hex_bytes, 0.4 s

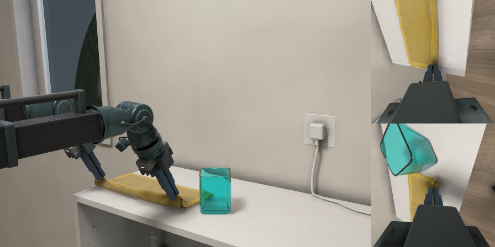R -44 367 1004, 31 87 39, -54 49 -68, 3. L -256 367 1174, 31 87 38, -54 49 -68, 3. Camera 1362, -1 19 98, 100 3 0

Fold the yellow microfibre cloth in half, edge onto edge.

8008008008008008009CE800800800800800800A07
